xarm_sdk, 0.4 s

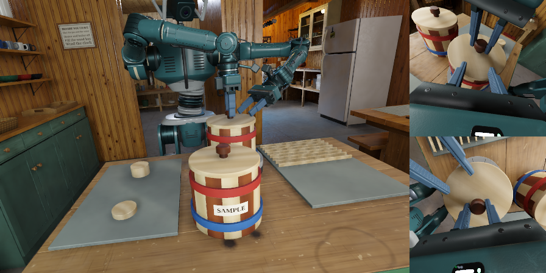R 443 130 210, 0 0 -100, 100 5 0, 33. L 412 194 199, 37 -79 -49, -91 -42 0, 50. Base. Camera 1155 -17 372, -95 7 -32, 10 99 -8
right.set_servo_cartesian([442.8, 130.3, 210.0, 180.0, -0.2, 92.6])
right.set_gripper_position(253)
left.set_servo_cartesian([411.5, 193.7, 199.5, -179.7, -60.5, -65.2])
left.set_gripper_position(384)
base.move(0.0, 0.0, 0.0)

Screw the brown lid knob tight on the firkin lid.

right.set_servo_cartesian([443.4, 129.4, 209.0, 180.0, -0.2, 92.1])
right.set_gripper_position(361)
left.set_servo_cartesian([411.7, 194.4, 194.6, -179.6, -59.9, -65.3])
base.move(0.0, -0.2, 0.0)
